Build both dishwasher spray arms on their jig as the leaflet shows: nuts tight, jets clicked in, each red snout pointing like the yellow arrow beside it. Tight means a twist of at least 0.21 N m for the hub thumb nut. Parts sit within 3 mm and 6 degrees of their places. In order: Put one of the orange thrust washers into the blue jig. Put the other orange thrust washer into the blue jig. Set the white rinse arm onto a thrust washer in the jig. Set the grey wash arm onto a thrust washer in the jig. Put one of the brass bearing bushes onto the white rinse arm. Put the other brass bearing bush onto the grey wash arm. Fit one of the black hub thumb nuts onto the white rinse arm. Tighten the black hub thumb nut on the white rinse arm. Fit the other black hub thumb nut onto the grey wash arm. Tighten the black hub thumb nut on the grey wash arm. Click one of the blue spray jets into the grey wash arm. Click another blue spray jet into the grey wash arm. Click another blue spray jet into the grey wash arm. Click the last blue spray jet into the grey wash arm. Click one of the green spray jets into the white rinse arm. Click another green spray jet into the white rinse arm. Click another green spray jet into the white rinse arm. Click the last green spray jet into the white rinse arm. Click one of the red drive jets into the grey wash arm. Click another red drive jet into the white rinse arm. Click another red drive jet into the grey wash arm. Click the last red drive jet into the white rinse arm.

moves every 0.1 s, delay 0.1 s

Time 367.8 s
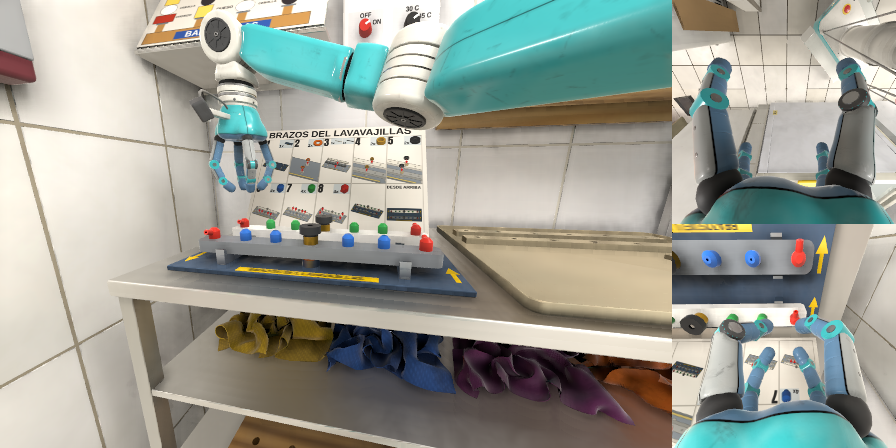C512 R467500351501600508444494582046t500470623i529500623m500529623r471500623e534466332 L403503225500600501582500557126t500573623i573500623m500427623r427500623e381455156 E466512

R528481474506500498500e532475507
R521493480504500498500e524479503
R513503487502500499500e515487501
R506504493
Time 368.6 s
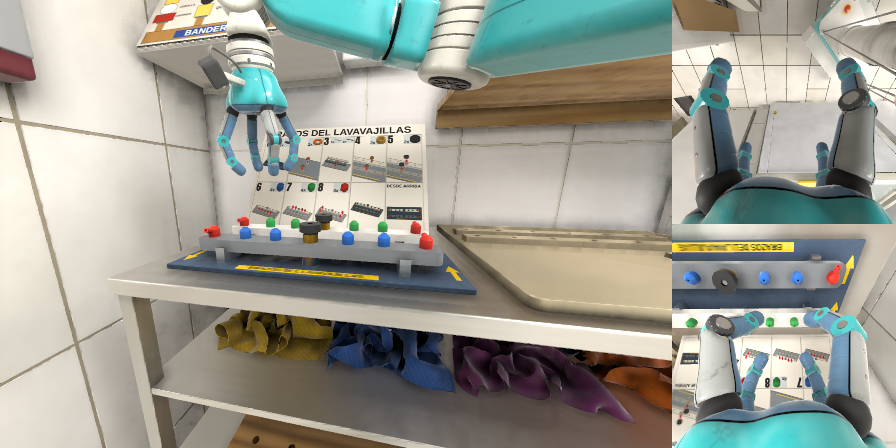C512 R476496342503599515444489582060t500463623i536500623m500537623r463500623e546457335 L403502225500600501583500557126t500573623i573500623m500427623r427500623e381454156 E466512

hold
hold
hold
hold
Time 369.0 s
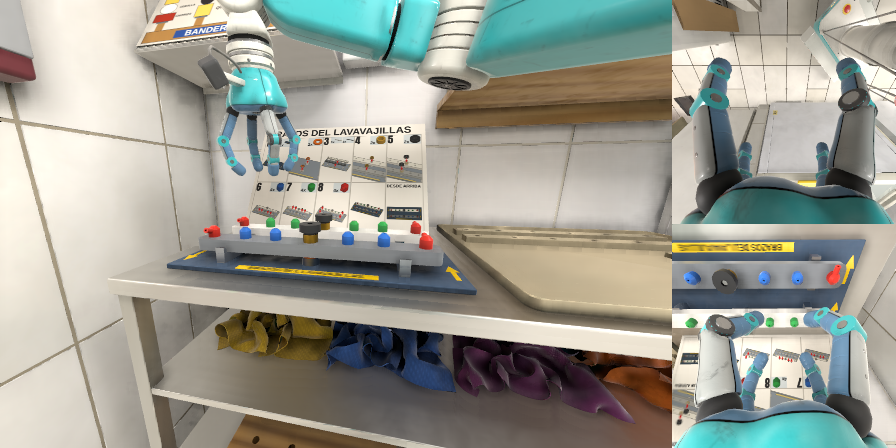C512 R476496342503599515444489582060t500463623i536500623m500537623r463500623e546457335 L403502225500600501582500557126t500573623i573500623m500427623r427500623e381454156 E466512

done
